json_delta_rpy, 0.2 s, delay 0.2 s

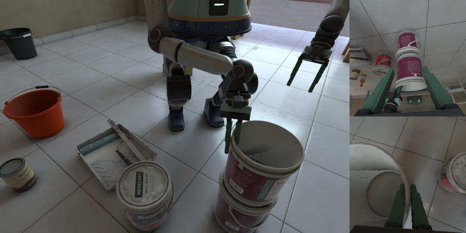R 553 -52 380, 45 -12 -89, -49 -86 -12, 11. L 367 265 470, 42 -48 -77, 75 66 0, 60. Camera 916 -275 819, -77 11 -62, 14 99 0

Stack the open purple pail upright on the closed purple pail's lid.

{"right": {"position": {"x": -0.3, "y": 0.9, "z": -4.8}, "grip": 0.00}}
